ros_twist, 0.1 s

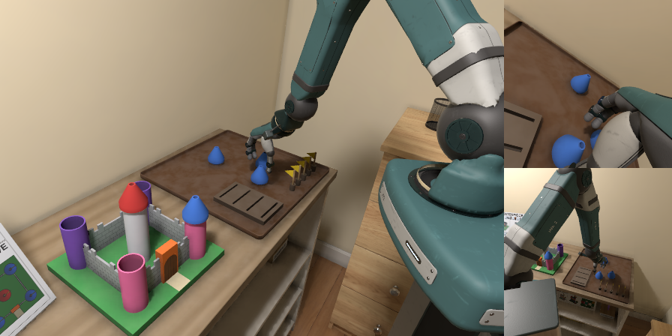R 346 -394 79, -1 0 -100, 58 -82 -1, 67, tips 15 6 125, 22 88 125, 4 88 125. Base. Camera 402 454 557, -4 -86 -51, -100 -1 9

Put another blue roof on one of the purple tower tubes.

twist: {linear: {x: -0.005, y: -0.008, z: -0.003}, angular: {x: 0.00, y: 0.00, z: 0.00}}
gripper: {position: 0.068}
thumb: {thumb_x: 0.000, thumb_y: 0.000, thumb_z: 0.000}
index: {index_x: 0.000, index_y: 0.000, index_z: 0.000}
middle: {middle_x: 0.000, middle_y: 0.000, middle_z: 0.000}
cmd_vel: {linear: {x: 0.000, y: 0.000}, angular: {z: 0.00}}
